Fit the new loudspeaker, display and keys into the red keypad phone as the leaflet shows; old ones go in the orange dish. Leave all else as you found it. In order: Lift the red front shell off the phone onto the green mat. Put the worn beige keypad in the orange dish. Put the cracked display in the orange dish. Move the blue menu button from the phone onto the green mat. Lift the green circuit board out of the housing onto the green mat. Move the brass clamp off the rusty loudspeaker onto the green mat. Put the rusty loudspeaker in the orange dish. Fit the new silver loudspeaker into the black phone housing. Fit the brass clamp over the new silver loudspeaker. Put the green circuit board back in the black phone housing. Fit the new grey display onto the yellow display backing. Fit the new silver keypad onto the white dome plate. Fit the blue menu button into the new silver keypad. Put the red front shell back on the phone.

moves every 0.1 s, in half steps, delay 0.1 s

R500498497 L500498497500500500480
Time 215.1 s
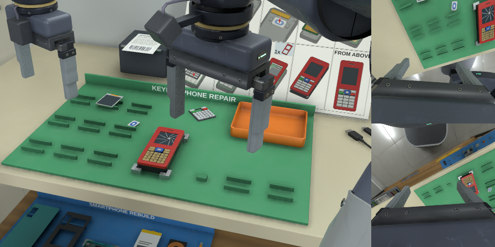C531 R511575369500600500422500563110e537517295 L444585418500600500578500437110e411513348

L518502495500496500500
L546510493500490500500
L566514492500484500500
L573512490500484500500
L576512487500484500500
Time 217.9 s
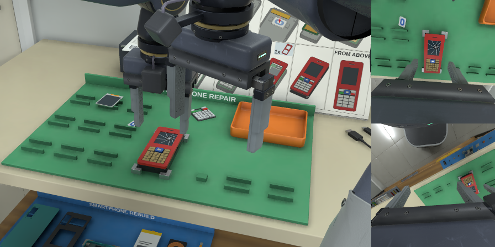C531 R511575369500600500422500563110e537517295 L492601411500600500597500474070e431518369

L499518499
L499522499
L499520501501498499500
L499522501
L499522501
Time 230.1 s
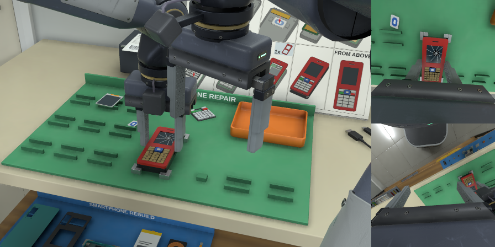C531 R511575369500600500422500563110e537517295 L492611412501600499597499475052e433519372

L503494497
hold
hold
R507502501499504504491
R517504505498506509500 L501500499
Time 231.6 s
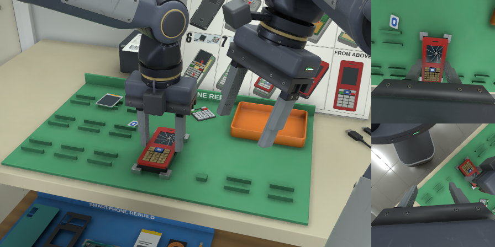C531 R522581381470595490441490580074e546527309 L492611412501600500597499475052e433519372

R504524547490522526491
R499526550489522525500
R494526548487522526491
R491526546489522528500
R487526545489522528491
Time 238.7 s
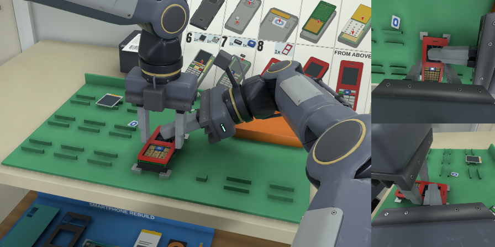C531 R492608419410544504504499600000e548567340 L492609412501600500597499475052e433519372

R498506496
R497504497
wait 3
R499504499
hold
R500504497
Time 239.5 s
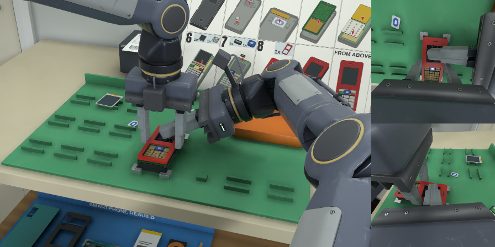C531 R492608419411545504504500600000e547567340 L492609412501600500597499475052e433519372

hold
R501506499
hold
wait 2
R501502496
R503498497
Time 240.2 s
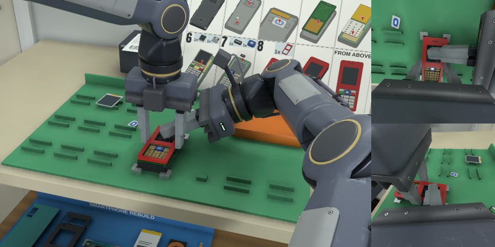C531 R492608420411545503504500600000e547568340 L492609412501600500597499475052e433519372

R510492498
R520486499
R534478498
R544474496
R549470496
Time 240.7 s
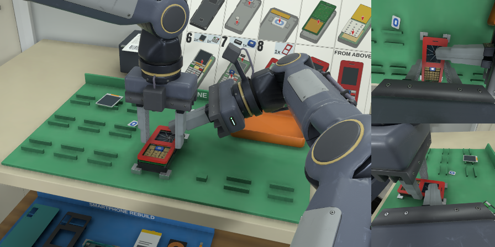C531 R497605420411545503504500600000e548567340 L492609412501600500597499475052e433519372

R549472496
R538480496500504500500 L500494497
R522488496500510500500 L500488497
R516492491500516500500 L499484499
R519492488500518500500 L496486499
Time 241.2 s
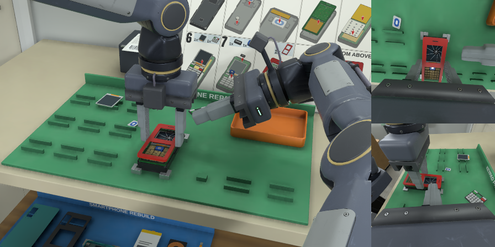C531 R507600419411546508508500600000e551566338 L492608412501600500597499475052e432519371

R523496480500520500500e547464451 L493486502
R524498473500522500500 L488484505503500500500
R528502460500524500500 L478480510
R526506453500524500500 L470482516
R524510449500522500500 L460484523
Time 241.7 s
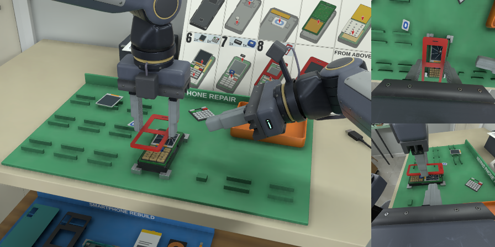C531 R513600412415545525528500596000e563555324 L489604414501600501597500474052e430518370

R523510451500518500500 L451488531503500500500
R519510455500516500500 L443492537
R511508464500512500500 L440498537
R506506478 L436502542503500500500
R502500491500502500500 L436506539
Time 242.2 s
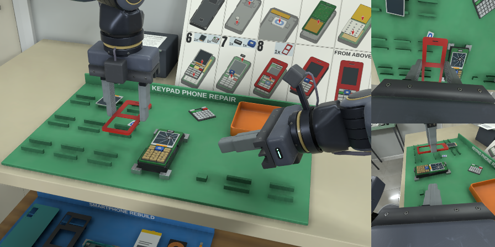C531 R518603402419545538542500591000e570546308 L475602423501600502597499474052e425517368

L440510537
L448514531503500500500
L455516527
L463518520
L472520513501500501500
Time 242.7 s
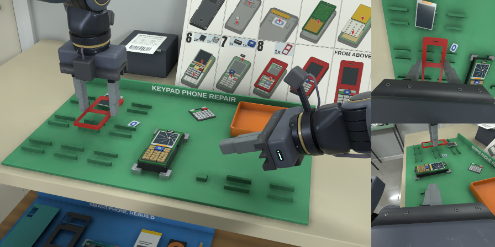C531 R518603401419545538543500590000e570546307 L461606433501600504597500474052e422518368

L481522507
L489520501503500500500
L496514499
L497508497
hold
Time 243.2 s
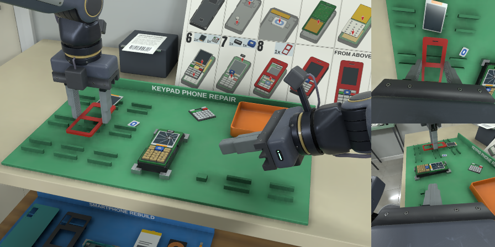C531 R518603401419545538543500590000e570546307 L457611434501600505597500474052e421519369

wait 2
L501500499
L501504499
L500506497
L497506497
L498506496
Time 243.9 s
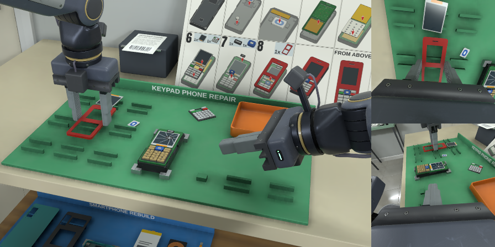C531 R518603401419545538543500590000e570546307 L457612434501600505597500474052e421519370

L500506497
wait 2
L500498497
hold
L500498497501500499514
L500498497501500499509
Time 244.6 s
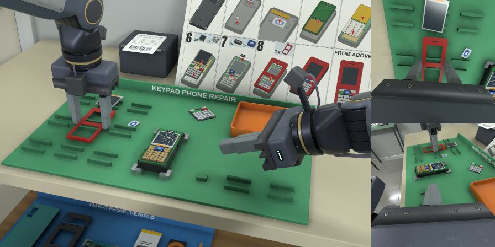C531 R518603401419545538543500590000e570546307 L457614434501600505597500474052e422519370

hold
hold
hold
hold
hold
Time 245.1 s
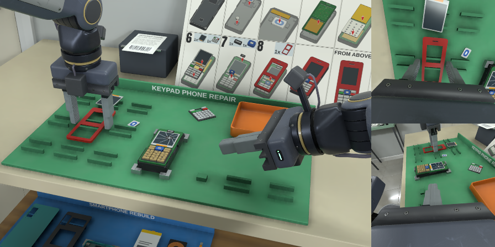C531 R518603401419545538543500590000e570546307 L457614434502600505597500474061e421519370

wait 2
L500492497
L500484497
L500476497
L503474497
L503482497
hold
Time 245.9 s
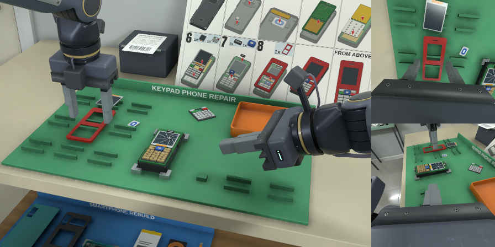C531 R518603401419545538543500590000e570546307 L457610434502600505597500474061e421518368

hold
hold
L500494497500500500491
L501490493
L506486487497500500500
L513486477
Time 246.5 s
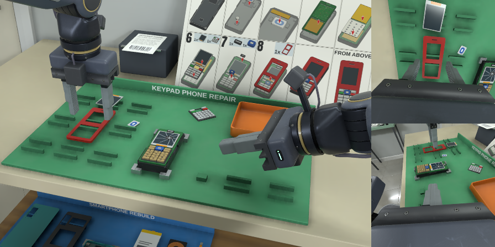C531 R518603401419545538543500590000e570546307 L457608433502600505597500474061e421518368

L524484465499500501491
L533484449499500501500
L542488435499500501491
L548492428497500500500
L557494422497500500491
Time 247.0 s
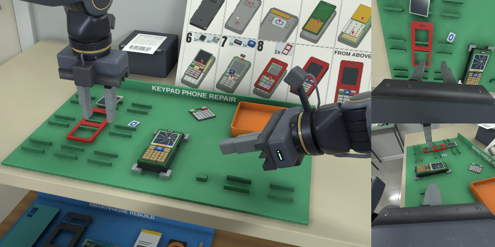C531 R518603401419545538543500590000e570546307 L464605423501600504597500474034e420516363

L559496422
L560502424497500500491
L558508429
L549512439497500500493
L541516448497500500500
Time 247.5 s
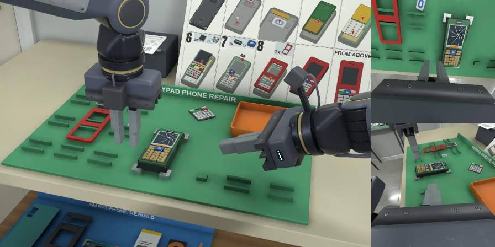C531 R518603401419545538543500590000e570546307 L480605404500600502597500475016e421515361

L529520459
L518522468
L510520480499500499500
L505516488497500500500
L501508496
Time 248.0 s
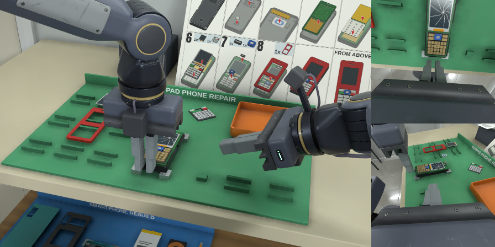C531 R518603401419545538543500590000e570546307 L487610394500600500597500475008e425515363

hold
hold
L500500503
L500502506501500499500
L502504507503500500500
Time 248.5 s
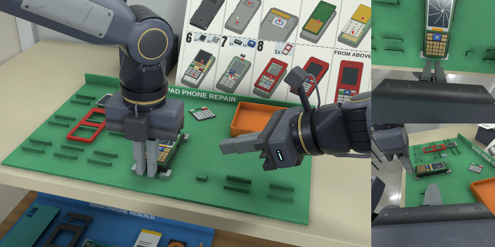C531 R518603401419545538543500590000e570546307 L487612394500600499597500475008e425515363

L502502504
L503500503
L500498503
hold
L500498500
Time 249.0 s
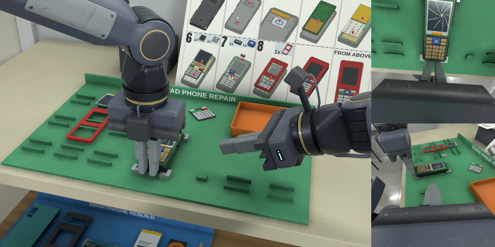C531 R518603401419545538543500590000e570546307 L488612395500600500597500475008e426515364

L501500501
hold
hold
L497500497
L497500495
hold
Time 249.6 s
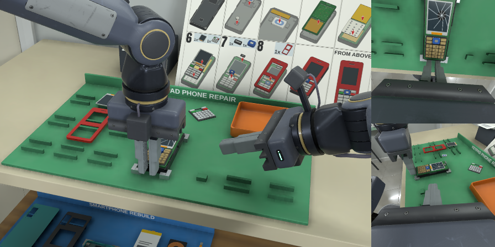C531 R518603401419545538543500590000e570546307 L488612396500600500597500475008e426515364

hold
hold
L500490497500500500540
L500482497500500500540
L500478503501500499540
L503478508500500500540
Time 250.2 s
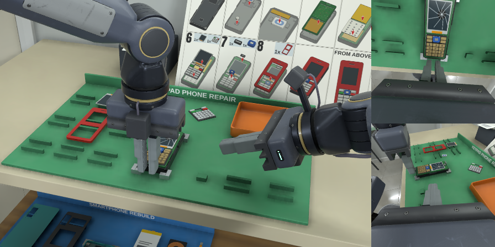C531 R518603401419545538543500590000e570546307 L487611395500600500597500475009e426515363

L505478515500500500529
L507482519
L506488524
L506492529e508510521
L507496531
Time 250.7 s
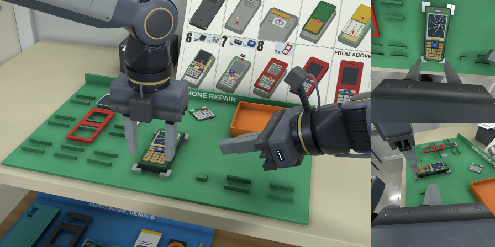C531 R518603401419545538543500590000e570546307 L489606400500600500597500475052e426515364

L507498528
L507500522
L505502518
L502502510
hold
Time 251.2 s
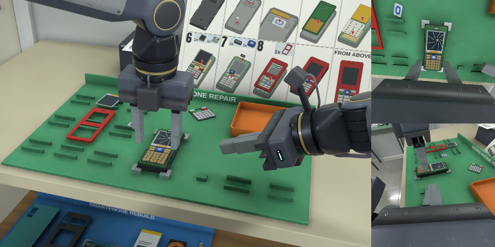C531 R518603401419545538543500590000e570546307 L491606407500600500597500475052e429517369

hold
hold
L500504492500500500495
L499510486
L496512483
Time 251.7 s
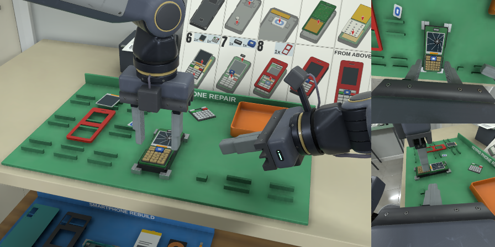C531 R518603401419545538543500590000e570546307 L491607407500600500597500475052e429518369

L494512486500500500505
L497510492
L499506499
L499506499
hold
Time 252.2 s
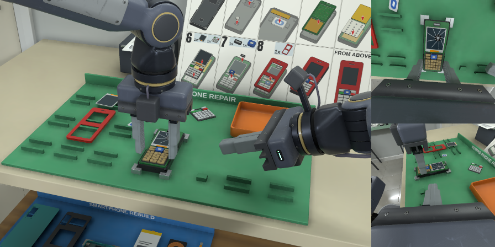C531 R518603401419545538543500590000e570546307 L490610405500600500597500475047e429517369

hold
hold
L501502499
hold
hold
hold
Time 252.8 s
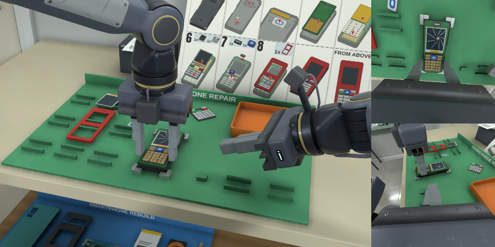C531 R518603401419545538543500590000e570546307 L490611405500600500597500475047e429518369

L499500499500502500496
hold
L500500497500500500496
L500498497500500500496
L500498497500500500500
L499498499500500500496
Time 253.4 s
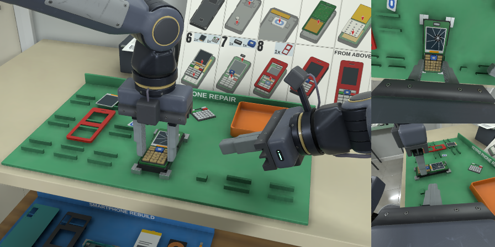C531 R518603401419545538543500590000e570546307 L490611405500600500597500474043e429518369

L499498499500500500505
L499498499500500500505
hold
L500498497500500500505
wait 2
L500498500
L500496500
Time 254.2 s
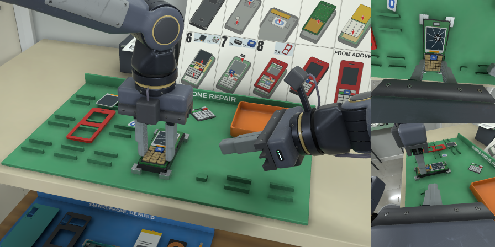C531 R518603401419545538543500590000e570546307 L490611405500600500597500474037e429518369

L499494499
L500494497
hold
L500496497
L499494499
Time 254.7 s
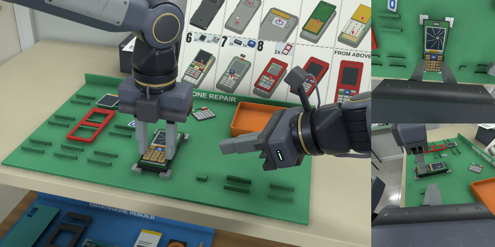C531 R518603401419545538543500590000e570546307 L490610405500600500597500474037e429518369

hold
hold
L500498497
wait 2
L500494500
L501488501
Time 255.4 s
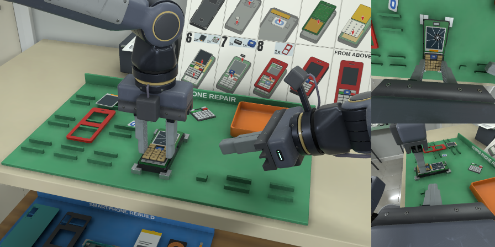C531 R518603401419545538543500590000e570546307 L490609405500600500597500474037e429517369

L504484504
L506482508
L509484514
L515486519
L520488526500502500500
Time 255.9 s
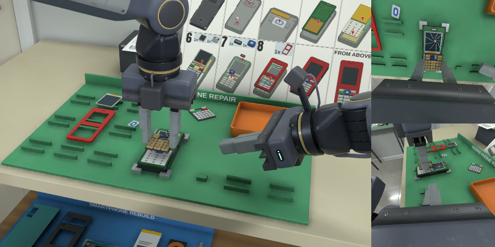C531 R518603401419545538543500590000e570546307 L492605407500600500597500474037e429518369

L527488532
L538490539
L548490543
L556492545503502500500
L562494545
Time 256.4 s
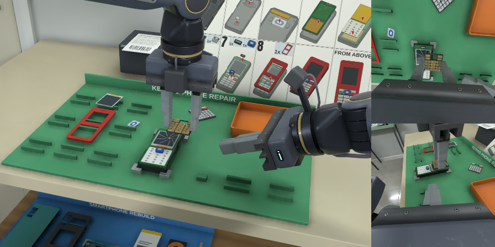C531 R518603401419545538543500590000e570546307 L502603418500600500596500473037e437521376

L564496539501502499500
L567498536
L572498530
L575498527
L572498522501502499500
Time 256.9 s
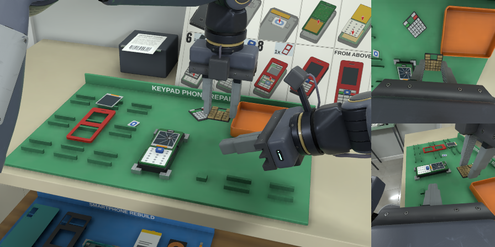C531 R518603401419545538543500590000e570546307 L520602427500600500596500472037e454530384

L569500519
L566504513
L561508509501502501500
L551510503
L544512499
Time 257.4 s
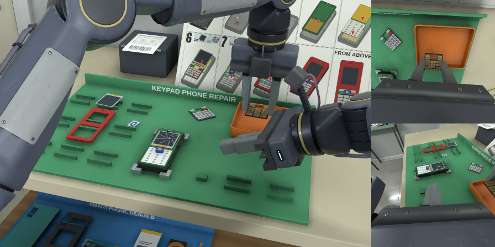C531 R518603401419545538543500590000e570546307 L538603432500600500595500470037e471542387

L532514497
L525516496501502499500
L518516498
L514516496
L510516498
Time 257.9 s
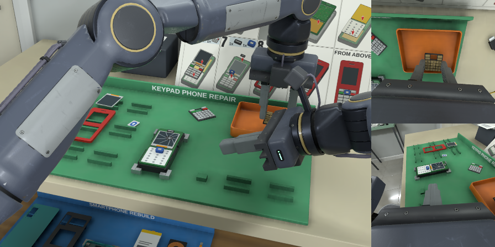C531 R518603401419545538543500590000e570546307 L546608431500600501595500469037e480550387

L507518495499502499500
L504518496
L501516496
L497514497
L499512499
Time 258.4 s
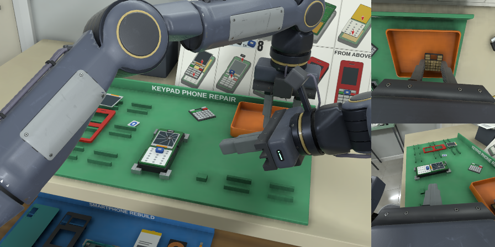C531 R518603401419545538543500590000e570546307 L547612431500600500595500468037e482552387

L497506500
hold
hold
hold
L500498497501500501515
L500498497500500500509
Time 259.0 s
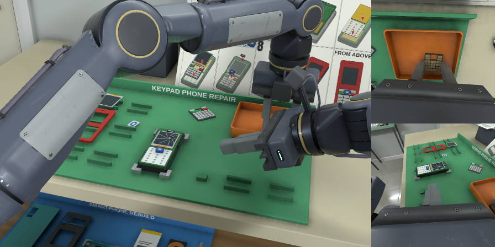C531 R518603401419545538543500590000e570546307 L547614431501600500595500468037e481552388

hold
hold
hold
hold
hold
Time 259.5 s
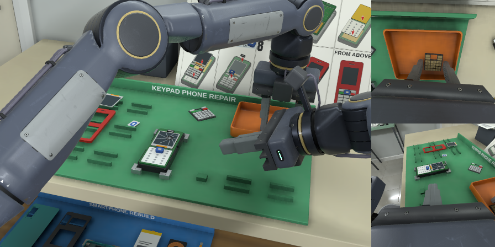C531 R518603401419545538543500590000e570546307 L547614431501600500595500468046e481552388

L497490500
L497484500
L499486499
hold
hold
hold
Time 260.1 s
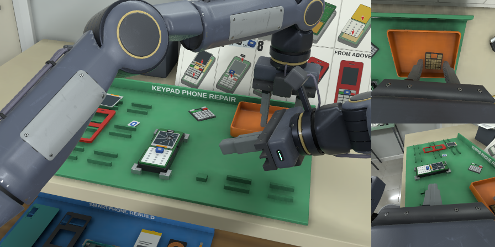C531 R518603401419545538543500590000e570546307 L547612431501600500595500468046e482552387

L496494499
L493486499
L492480500
L490478499
L484478499
L476480500501498501500
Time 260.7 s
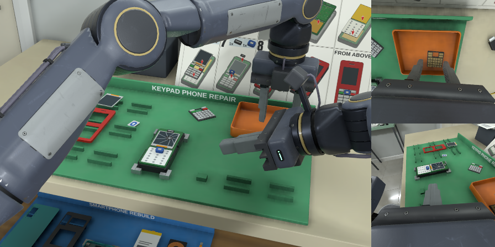C531 R518603401419545538543500590000e570546307 L546608431501600500595500468046e481551387

L467480500
L460480499500498500500
L452482500
L443484497500498500500
L436486496e438464503
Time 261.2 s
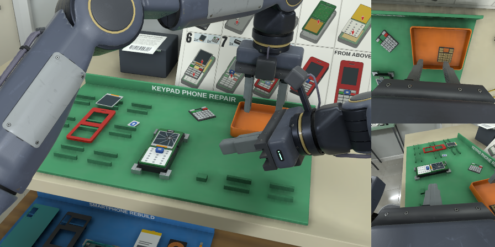C531 R518603401419545538543500590000e570546307 L537604432500600500595500470046e472543387

L433488494500498500500
L431492490
L427496486500498500500
L424500480
L429504477500498500500
